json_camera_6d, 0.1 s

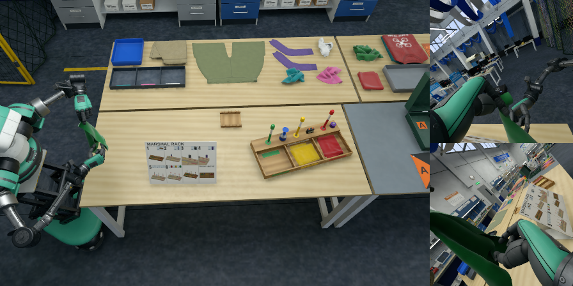R -643 14 1630, -15 -75 64, 99 -13 8, 10, tips 15 29 124, 15 65 126, 6 43 74, -10 40 66, -21 39 60. L -664 -102 1493, -3 87 50, -40 -47 79, 0, tips 8 -63 116, 22 -24 111, 6 -52 69, -10 -43 56, -22 -42 51. Base. Camera 1725, 0 -53 -84
{"right": {"position": [-0.643, 0.014, 1.630], "rotation": [-0.020, -0.649, -0.761, 0.988, -0.129, 0.084], "gripper": 0.010, "thumb": [0.015, 0.029, 0.124], "index": [0.015, 0.065, 0.126], "middle": [0.006, 0.043, 0.074], "ring": [-0.010, 0.040, 0.066], "little": [-0.021, 0.039, 0.060]}, "left": {"position": [-0.664, -0.102, 1.493], "rotation": [-0.914, 0.176, -0.364, -0.404, -0.465, 0.788], "gripper": 0.000, "thumb": [0.008, -0.063, 0.116], "index": [0.022, -0.024, 0.111], "middle": [0.006, -0.052, 0.069], "ring": [-0.010, -0.043, 0.056], "little": [-0.022, -0.042, 0.051]}, "base": [0.000, 0.000, 0.000]}

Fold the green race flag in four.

{"right": {"position": [-0.643, 0.007, 1.634], "rotation": [-0.020, -0.649, -0.760, 0.988, -0.128, 0.084], "gripper": 0.009, "thumb": [0.015, 0.029, 0.125], "index": [0.015, 0.065, 0.125], "middle": [0.006, 0.043, 0.074], "ring": [-0.010, 0.040, 0.065], "little": [-0.021, 0.039, 0.059]}, "left": {"position": [-0.664, -0.102, 1.492], "rotation": [-0.915, 0.177, -0.364, -0.403, -0.465, 0.788], "gripper": 0.000, "thumb": [0.018, -0.079, 0.107], "index": [0.023, -0.019, 0.107], "middle": [0.006, -0.048, 0.067], "ring": [-0.011, -0.042, 0.056], "little": [-0.021, -0.041, 0.052]}, "base": [0.000, 0.000, 0.000]}
